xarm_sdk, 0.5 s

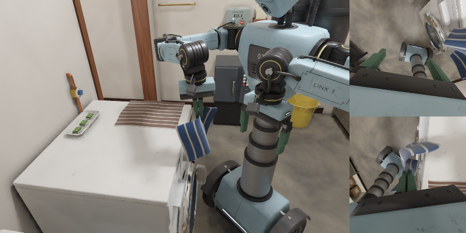R 407 -5 1023, -6 6 -100, 82 -56 -8, 2. L 370 218 1040, 0 0 -100, 0 -100 0, 110. Camera 838 515 1448, -45 -71 -54, -82 56 -5
right.set_servo_cartesian([407.2, -4.7, 1023.5, -175.4, -1.0, 55.7])
right.set_gripper_position(18)
left.set_servo_cartesian([370.4, 218.0, 1040.5, -180.0, 0.0, 0.1])
left.set_gripper_position(850)

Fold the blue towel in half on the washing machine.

right.set_servo_cartesian([407.2, -4.7, 1023.5, -175.4, -1.0, 55.8])
right.set_gripper_position(0)
